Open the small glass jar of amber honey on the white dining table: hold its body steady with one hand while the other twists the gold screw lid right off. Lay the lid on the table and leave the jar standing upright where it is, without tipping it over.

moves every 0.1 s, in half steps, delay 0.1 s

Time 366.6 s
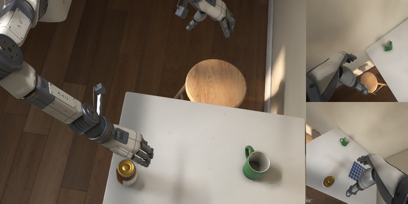C562 R491792368500600500599500485096t515488623i521606624m504606625r487607622l472604602e426692378 L551770457500600500401500515096t515512623i521394624m504394625r487393622l472396602e507742523

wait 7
Re494504498
hold
hold
hold
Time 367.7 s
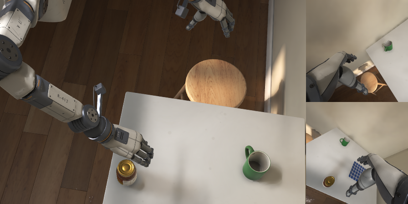C562 R491792369500600500599500485096t515488623i521606624m504606625r487607622l472604602e426693378 L551770457500600500401500515096t515512623i521394624m504394625r487393622l472396602e507742523

Re494504500
hold
hold
hold
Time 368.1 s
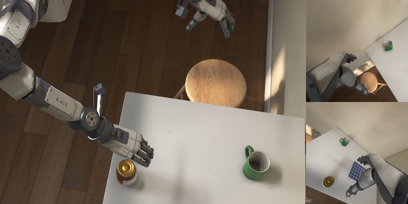C562 R491792368500600500599500484096t515488623i521606624m504606625r487607622l472604602e425693378 L551770457500600500401500515096t515512623i521394624m504394625r487393622l472396602e507742523

Re492506497
hold
hold
Re492506499
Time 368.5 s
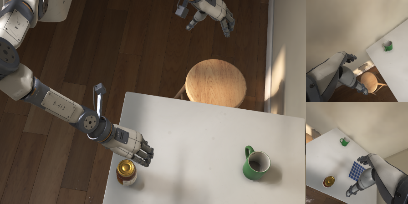C562 R491792369500600500599500484096t515488623i521606624m504606625r487607622l472604602e424694377 L551770457500600500401500515096t515512623i521394624m504394625r487393622l472396602e507742523

hold
Re488510498
Re484512496
Re482516496
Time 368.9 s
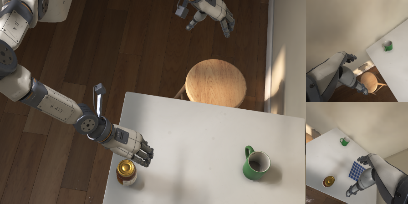C562 R491792368500600500599500485096t515488623i521606624m504606625r487607622l472604602e422695377 L551770457500600500401500515096t515512623i521394624m504394625r487393622l472396602e507742523

Re481518495
Re476520496
Re478522496
Re478524496
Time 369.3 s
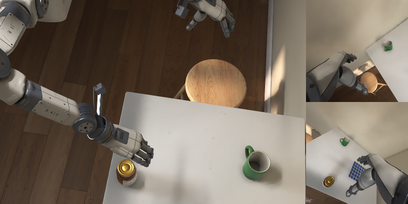C562 R491792368500600500599500485096t515488623i521606624m504606625r487607622l472604602e418699376 L551770457500600500401500515096t515512623i521394624m504394625r487393622l472396602e507742523

Re480524497
Re477524498
Re479524499
Re485522499
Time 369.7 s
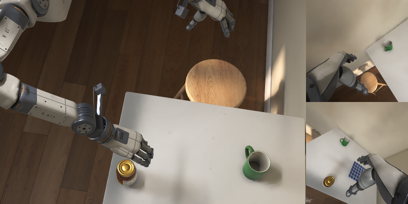C562 R491792368500600500599500485096t515488623i521606624m504606625r487607622l472604602e414704375 L551770457500600500401500515096t515512623i521394624m504394625r487393622l472396602e507742523

Re485522499
R496502499503504497500 L493502495500506500500
R491506501510510491500 L482506491500518500500
R485512501516516485500 L473512488500528500500
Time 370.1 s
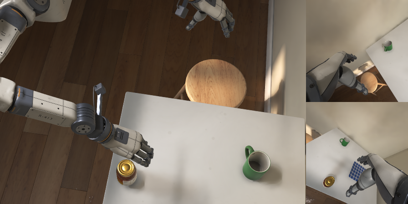C562 R491792369501600501599499484096t515488623i521606624m504606625r487607622l472604602e411708375 L550770456500600500401500517096t515512623i521394624m504394625r487393622l472396602e507742524

R483514500520520480500 L465514485500534500500
R481514499523522479500 L462514482500538500500
R481514499523520479500e481510506 L461514484500538500500
R481514499523522479500e475516506 L459516483500538500500
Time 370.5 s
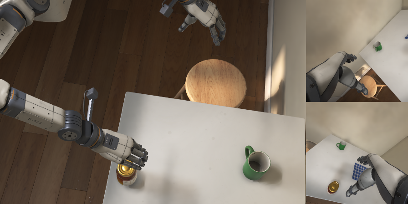C562 R488795369515598514595490469096t515488623i521606624m504606625r487607622l472604602e408707376 L543772453501600500408501540096t515512623i521394624m504394625r487393622l472396602e506745527

R480516501523522479500e489514502 L457516484500538500500
R478518501521522478500 L457516484499540502500
R480518501520520480500 L459516483499538502500
R482516502523522479500 L459516483500540500500
